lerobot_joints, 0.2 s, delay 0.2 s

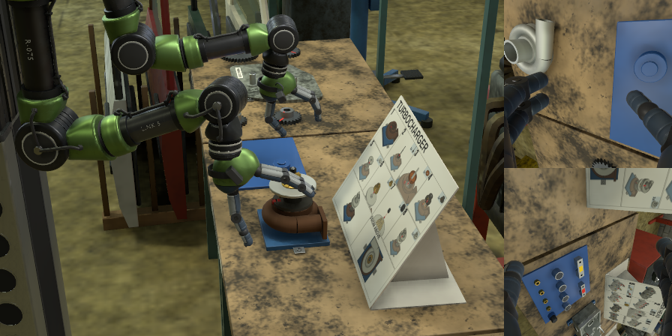R joints 7 -9 120 -10 -110 -14, 483 -293 221, 65 -9 -76, 76 15 63, 126, tips 0 -75 146, 12 74 147, -12 74 147. L joints 6 5 94 -2 -112 -4, 538 267 139, 46 3 -88, -88 -2 -47, 78, tips 0 48 146, 12 -47 147, -12 -47 147. Torso joints 839. Base. Camera 491 -1603 1028, -3 88 -48, 100 3 -2
{"right_j1.pos": 7.5, "right_j2.pos": -8.6, "right_j3.pos": 120.3, "right_j4.pos": -10.2, "right_j5.pos": -109.7, "right_j6.pos": -14.5, "right_grip.pos": 100, "right_thumb_x.pos": 0.0, "right_thumb_y.pos": -74.9, "right_thumb_z.pos": 145.6, "right_index_x.pos": 11.5, "right_index_y.pos": 73.7, "right_index_z.pos": 146.7, "right_middle_x.pos": -11.5, "right_middle_y.pos": 73.7, "right_middle_z.pos": 146.7, "left_j1.pos": 5.5, "left_j2.pos": 5.3, "left_j3.pos": 94.2, "left_j4.pos": -2.1, "left_j5.pos": -111.5, "left_j6.pos": -4.1, "left_grip.pos": 62, "left_thumb_x.pos": 0.0, "left_thumb_y.pos": 48.0, "left_thumb_z.pos": 145.8, "left_index_x.pos": 11.5, "left_index_y.pos": -47.0, "left_index_z.pos": 146.9, "left_middle_x.pos": -11.5, "left_middle_y.pos": -46.9, "left_middle_z.pos": 146.8, "t1.pos": 838.5, "forward.pos": 0.0, "left.pos": 0.0, "turn_left.pos": 0.0}

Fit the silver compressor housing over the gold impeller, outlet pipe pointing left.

{"right_j1.pos": 7.5, "right_j2.pos": -8.6, "right_j3.pos": 120.3, "right_j4.pos": -10.3, "right_j5.pos": -109.7, "right_j6.pos": -14.5, "right_grip.pos": 100, "right_thumb_x.pos": 0.0, "right_thumb_y.pos": -74.8, "right_thumb_z.pos": 145.6, "right_index_x.pos": 11.5, "right_index_y.pos": 73.6, "right_index_z.pos": 146.8, "right_middle_x.pos": -11.5, "right_middle_y.pos": 73.6, "right_middle_z.pos": 146.8, "left_j1.pos": 7.6, "left_j2.pos": 8.3, "left_j3.pos": 88.9, "left_j4.pos": -12.4, "left_j5.pos": -111.5, "left_j6.pos": -20.7, "left_grip.pos": 62, "left_thumb_x.pos": 0.0, "left_thumb_y.pos": 48.3, "left_thumb_z.pos": 145.8, "left_index_x.pos": 11.5, "left_index_y.pos": -47.7, "left_index_z.pos": 146.9, "left_middle_x.pos": -11.5, "left_middle_y.pos": -46.6, "left_middle_z.pos": 146.7, "t1.pos": 838.5, "forward.pos": 0.1, "left.pos": 0.0, "turn_left.pos": 0.0}
